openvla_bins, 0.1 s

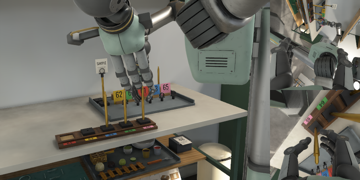R 39 38 1301, 3 96 27, -95 -5 30, 25, tips 0 -20 145, 23 22 146, 0 23 146, -23 22 147. L -3 -83 589, 19 22 96, -11 -96 24, 126, tips 0 76 145, 23 -74 147, 0 -74 147, -23 -74 147. Base. Camera 527, -3 -96 -27

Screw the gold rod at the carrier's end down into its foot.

128 128 128 126 91 118 50 128 128 128 128 128 128 128 128 128 128 128 128 128 128 128 128 128 128 255 128 128 128 128 128 128 128 128 128 128 128 128 128 128 128
